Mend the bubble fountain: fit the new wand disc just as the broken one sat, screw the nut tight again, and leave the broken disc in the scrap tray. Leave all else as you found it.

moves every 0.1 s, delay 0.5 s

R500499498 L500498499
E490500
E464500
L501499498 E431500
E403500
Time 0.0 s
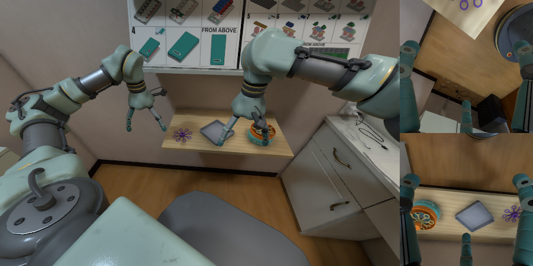C545 R530578332500600500413500549142t500418647i571541647m429541647e584527286 L441591362500600500587500451142t500582647i571459647m429459647e386554324 E529544

R501498499 E393500
E405500
E436500
hold
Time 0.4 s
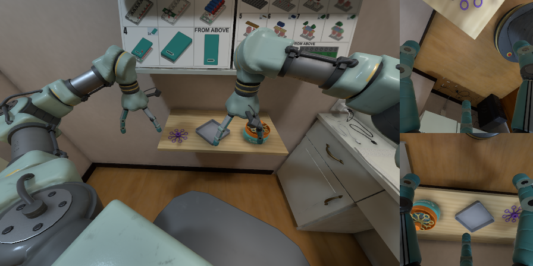C545 R526578333500600500411500546142t500418647i571541647m429541647e582527289 L436591360500600500589500455142t500582647i571459647m429459647e383554320 E525544

hold
hold
hold
hold
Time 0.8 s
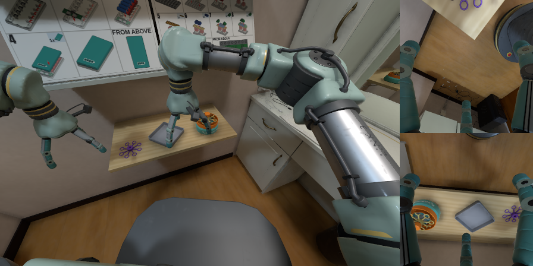C544 R488577335500600500400500507142t500418647i571541647m429541647e555526317 L394590324500600500600500493142t500582647i571459647m429459647e361553266 E502544

hold
hold
B503496507
B508488521
B515479539
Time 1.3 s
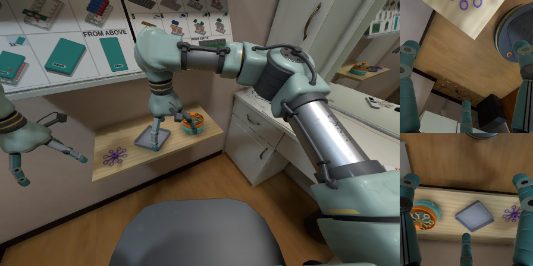C544 R476577334500600500400500495142t500418647i571541647m429541647e545526324 L384590312500600500600500505142t500582647i571459647m429459647e358553251 E497544

B522471553
B527466564
B530462570
B530461573
B530462572
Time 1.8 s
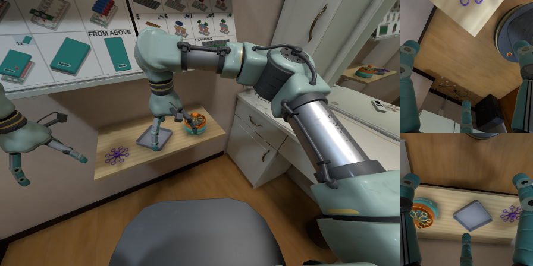C544 R476577335500600500400500494142t500418647i571541647m429541647e546526325 L384591312500600500600500507142t500582647i571459647m429459647e359554252 E497544

B527466566
B523471555
B516478541
B510486524
